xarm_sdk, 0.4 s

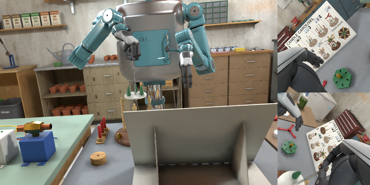R 404 -84 354, 0 0 -100, 75 66 0, 0, tips 18 36 106, 19 53 108, 6 44 64. L 374 143 243, 0 0 -100, -100 0 0, 96, tips 15 12 123, 21 -106 124, 4 -106 125. Base. Camera 1400 2 469, -97 -7 -25, -5 100 -8
right.set_servo_cartesian([404.1, -83.9, 354.0, 179.9, 0.1, 131.3])
right.set_gripper_position(0)
right.move_thumb(17.7, 36.3, 106.1)
right.move_index(19.4, 52.9, 107.8)
right.move_middle(6.3, 44.4, 64.1)
left.set_servo_cartesian([373.7, 142.8, 242.8, 180.0, 0.0, -90.0])
left.set_gripper_position(850)
left.move_thumb(15.2, 12.0, 123.1)
left.move_index(21.2, -105.7, 124.2)
left.move_middle(4.1, -106.2, 125.3)
base.move(0.0, 0.0, 0.0)

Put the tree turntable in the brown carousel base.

right.set_servo_cartesian([403.7, -86.3, 300.3, 179.9, 0.1, 130.8])
right.move_thumb(18.5, 40.2, 104.2)
right.move_index(19.9, 49.4, 105.8)
right.move_middle(6.3, 44.4, 64.0)
